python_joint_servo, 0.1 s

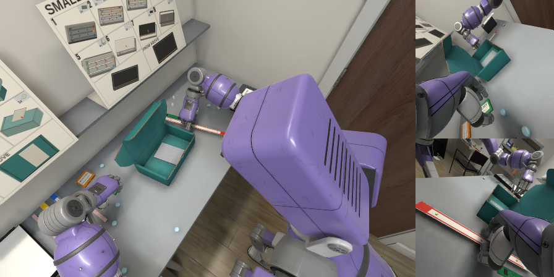R joints 93 28 -29 49 78 -104 -90, 600 -240 860, 3 1 -100, -17 99 0, 5, tips 17 32 107, 20 60 108, 6 44 64, -10 41 57. L joints 88 33 -29 80 75 -89 -58, 617 182 929, 24 4 -97, -16 99 0, 40, tips 15 -20 124, 21 -74 125, 4 -75 125, -12 -75 122. Torso joints 358. Base. Camera 228 208 1620, 30 -47 -83, -84 -54 0
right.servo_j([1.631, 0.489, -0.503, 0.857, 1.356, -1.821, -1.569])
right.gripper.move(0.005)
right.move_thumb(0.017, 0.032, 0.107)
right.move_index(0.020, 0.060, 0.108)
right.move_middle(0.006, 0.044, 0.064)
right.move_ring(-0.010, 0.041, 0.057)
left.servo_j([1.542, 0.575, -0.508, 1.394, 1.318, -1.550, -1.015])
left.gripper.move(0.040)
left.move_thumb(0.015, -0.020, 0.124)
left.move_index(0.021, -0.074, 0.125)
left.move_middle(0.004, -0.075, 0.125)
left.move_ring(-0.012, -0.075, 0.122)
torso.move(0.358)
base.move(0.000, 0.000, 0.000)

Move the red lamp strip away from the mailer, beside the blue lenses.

right.servo_j([1.632, 0.490, -0.503, 0.858, 1.357, -1.823, -1.567])
right.gripper.move(0.000)
right.move_thumb(0.019, 0.047, 0.099)
right.move_index(0.020, 0.046, 0.100)
right.move_middle(0.006, 0.045, 0.063)
left.gripper.move(0.039)
left.move_middle(0.004, -0.074, 0.125)
